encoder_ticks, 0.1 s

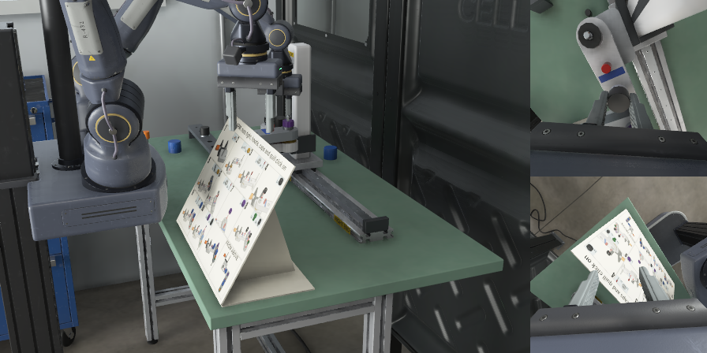R joints 13 -10 -11 110 -21 73 103, 284 -401 331, 0 0 -100, -84 54 1, 60. L joints -27 46 -10 84 -15 58 89, 512 58 200, 1 2 -100, 87 -50 0, 30. Torso joints 581. Base. Camera -80 -1532 664, 31 89 -34, 94 -33 -2
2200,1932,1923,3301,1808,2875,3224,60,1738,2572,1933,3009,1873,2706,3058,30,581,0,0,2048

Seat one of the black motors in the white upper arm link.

2200,1932,1923,3301,1808,2875,3224,60,1740,2577,1933,3010,1873,2699,3057,19,581,0,0,2048
